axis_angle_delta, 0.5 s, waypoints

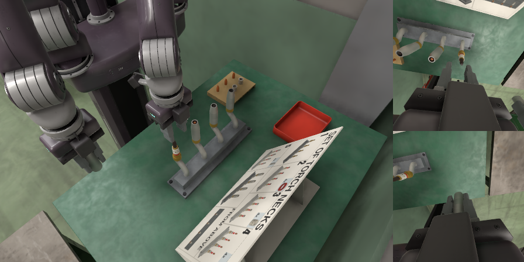R 336 -326 1102, 0 0 -100, 0 -100 0, 25. L 402 -136 1076, -1 2 -100, -1 -100 -2, 33. Base. Camera 714 -366 1581, -43 42 -80, 74 67 -5

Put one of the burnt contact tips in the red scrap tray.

right position: 0.0 0.1 0.1; rotation: -0.98 0.18 0.06 0.2; gripper: 1.4
left position: 0.1 -0.9 -1.7; rotation: -0.97 -0.25 -0.02 0.6
base: 0.0 0.0 0.0
